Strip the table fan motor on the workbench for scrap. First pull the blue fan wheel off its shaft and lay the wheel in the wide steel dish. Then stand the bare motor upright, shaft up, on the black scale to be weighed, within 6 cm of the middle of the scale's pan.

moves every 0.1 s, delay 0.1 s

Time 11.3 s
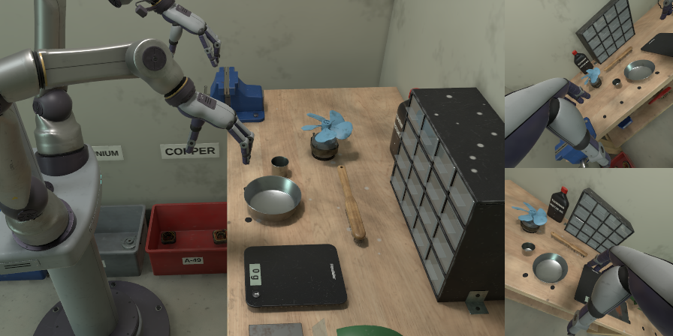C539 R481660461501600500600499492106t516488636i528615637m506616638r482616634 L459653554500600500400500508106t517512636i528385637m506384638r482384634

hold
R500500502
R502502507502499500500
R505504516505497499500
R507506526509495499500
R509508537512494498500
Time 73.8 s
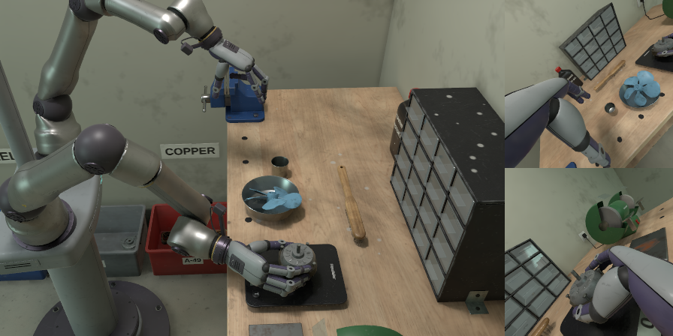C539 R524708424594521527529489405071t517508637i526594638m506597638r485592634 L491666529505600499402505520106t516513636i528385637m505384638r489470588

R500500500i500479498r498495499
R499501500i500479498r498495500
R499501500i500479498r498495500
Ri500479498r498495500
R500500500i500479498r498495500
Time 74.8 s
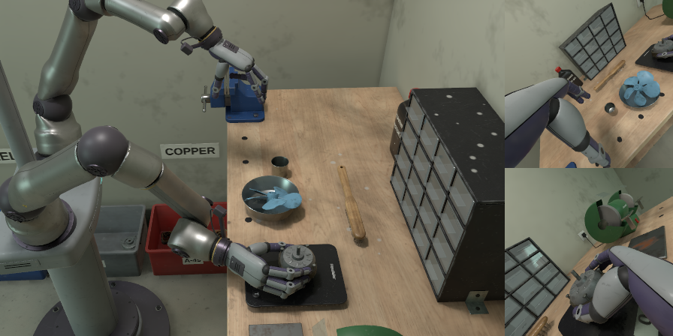C539 R524710424594521527529489405071t517508637i526594638m505597638r485592634 L491666529505600499402505520106t516513636i528385637m505384638r489470588

R500500500i500479498m499486498r498495499
R499500500i500479498m499486498r498495499
Ri500479498m499486498r498495500
R499501500i500479498m499486498r498495500
Ri500479498m499486498r498495500
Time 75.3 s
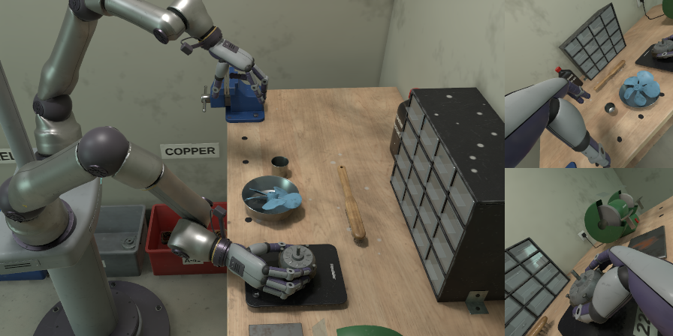C539 R524710424594521527529489405071t517508637i526594638m505597638r485592633 L491666529505600499402505520106t516513636i528385637m506384638r489470588

R500501500i500479498m499486498r498495500
Ri500479498m499486498r498495500
Ri500479498m499486498r498495500
R500499500500500500500i500479498m499486498r498495500
Ri500479498m499486498r498495500
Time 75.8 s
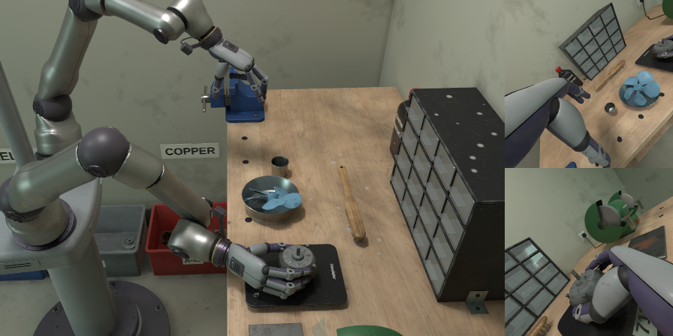C539 R524710424594521526529489405071t518508637i526594638m506597638r485592634 L491666529505600499402505520106t516513636i528385637m506384638r489470588

Ri500479498r498495500
Ri500479498r498495499
Ri500479498r498495499
Ri500479498r498495499
Ri500479498r498495500
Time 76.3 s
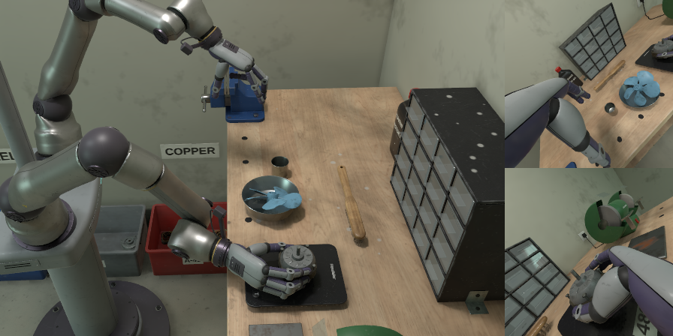C539 R524710424594521526529488405071t517508637i526594638m505597638r485592633 L491666529505600499402505520106t516513636i528385637m506384638r489470588

Ri500479498r498495500
Ri500479498r498495500
Ri500479498r498495500
R500500500t503537494i500481498m499488498r499496500
Rt501517499i500491500m500494499r499498500
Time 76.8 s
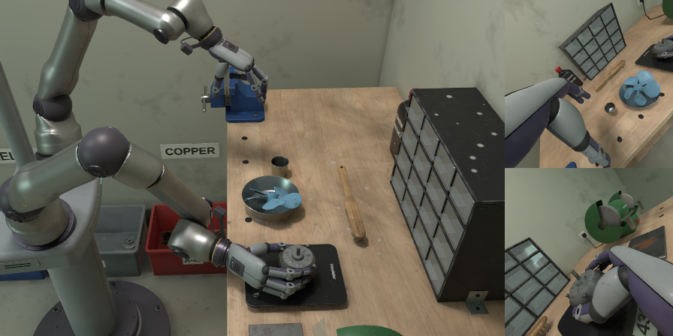C539 R524710424594521526529488405071t517508637i526594638m505597638r485592634 L491666529505600499402505520106t516513636i528385637m506384638r489470588

Rt500499500i500501500m500501500r500501500
Rt500499500
Rt500499500i500502500m500502500r500502500
Rt500499500i500502500m500502500r500502500
Rt501497500i500504500m500504500r500504500
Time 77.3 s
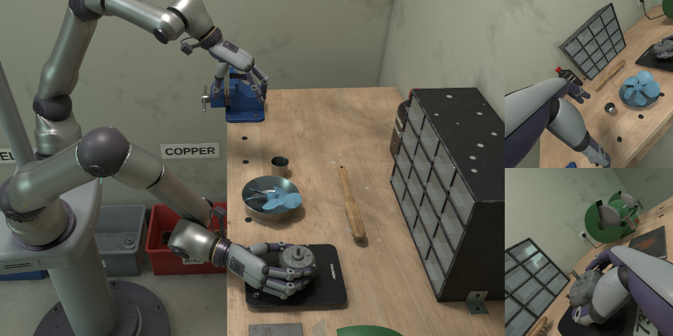C539 R524710424594521526529489405076t517505637i527596638m505599638r484593634 L491666529505600499402505520106t516513636i528385637m506384638r489470588

Rt500490500i501509500m500509500r499510500
Rt500487500i501514500m500513500r499513500
Rt499486499i501514499m500513500r499516500
Rt500491499r499510500
Rt500496499r499508500
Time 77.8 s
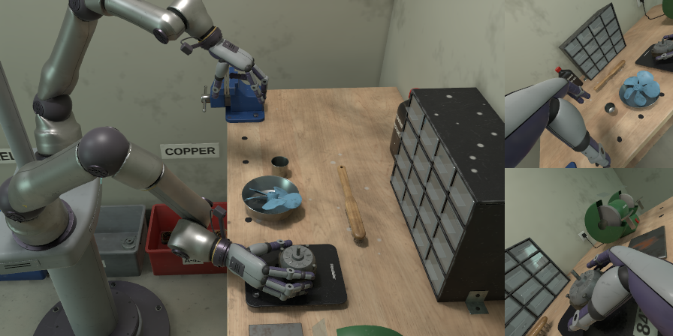C539 R524710424594521527529489405106t517490636i528613638m505614638r483610634 L491666529505600499402505520106t516513636i528385637m505384638r489470588

hold
hold
Rr500501500
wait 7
R497497499
R494493498
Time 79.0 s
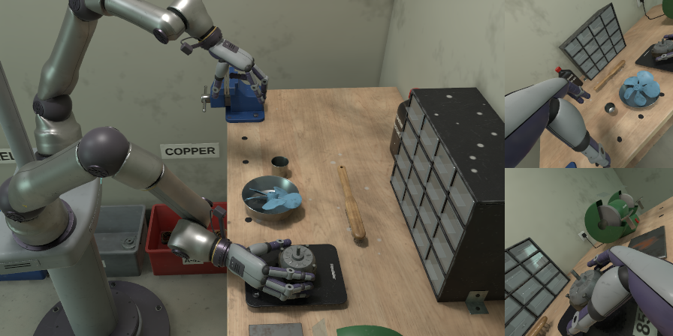C539 R524710424594521527529489405106t517488636i528615637m505616638r482616634 L491666529505600499402505520106t516513636i528385637m505384638r489470588

R491489497
R490486497
R488482497
R487480496
R487478496
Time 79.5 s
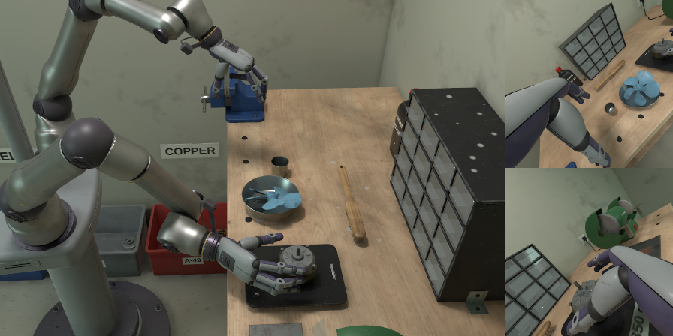C539 R518702423594521526529489405106t517488636i528615637m505616638r482616634 L491666529505600499402505520106t516513636i528385637m505384638r489470588

R487477496
R486476496
R486476495
R488476496
R489478497
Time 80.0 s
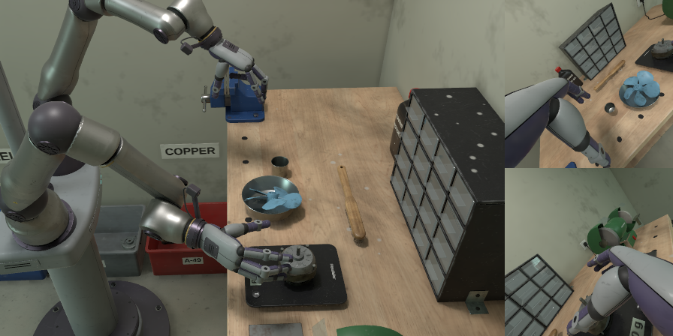C539 R511690421594521526529489405106t517488636i528615637m506616638r482616634 L491666529505600499402505520106t516513636i528385637m506384638r489470588

R490480497
R491482497
R493486498
R496490499
R498494499
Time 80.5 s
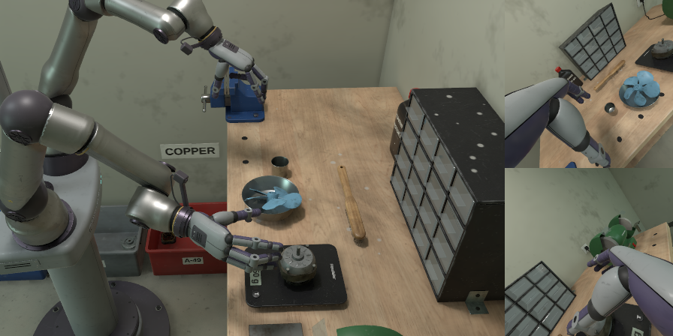C539 R506680419594521526529489405106t517488636i528615637m505616638r482616634 L491666529505600499402505520106t516513636i528385637m506384638r489470588

hold
hold
hold
hold
hold
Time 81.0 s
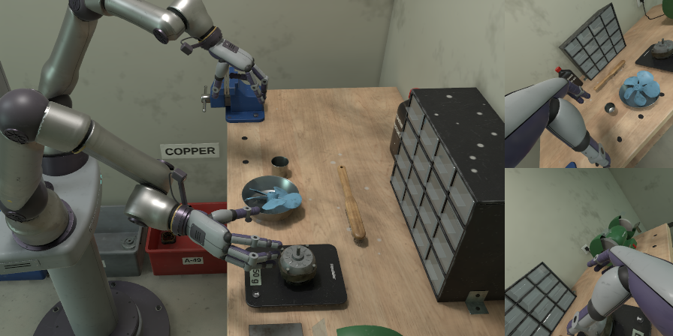C539 R505679419594521527529489405106t517488636i528615637m506616638r482616634 L491666529505600499402505520106t516513636i528385637m506384638r489470588

hold
hold
hold
hold
hold
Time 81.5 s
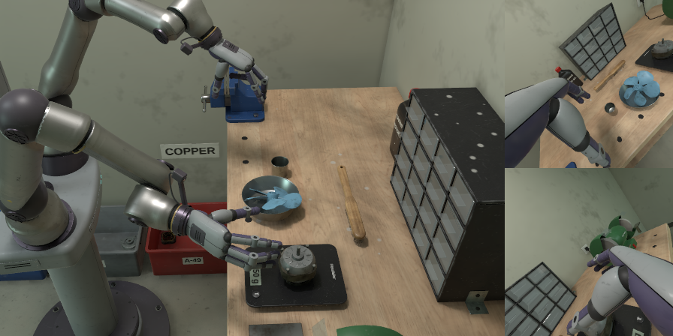C539 R505679419594521527529489405106t517488636i528615637m505616638r482616634 L491666529505600499402505520106t516513636i528385637m506384638r489470588

done
